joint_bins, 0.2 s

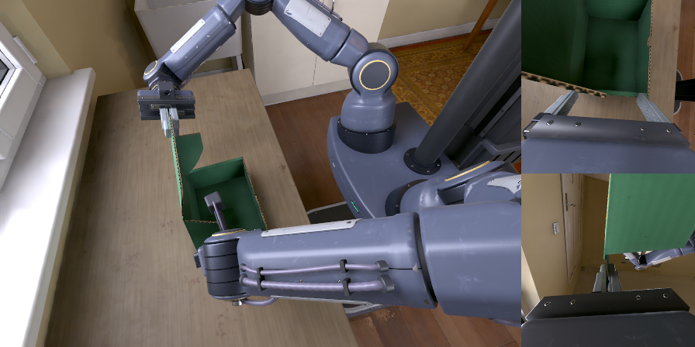R joints 23 52 27 73 55 83 48, 557 -66 264, -10 99 13, -96 -6 -26, 2. L joints 10 35 16 97 -3 47 -83, 492 117 85, 3 -46 -89, -100 -6 0, 110. Torso joints 480. Base. Camera 460 332 612, -10 -58 -81, -97 24 -5

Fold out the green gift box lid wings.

122 134 123 113 131 129 161 7 128 128 128 128 128 128 128 255 128 128 128 128
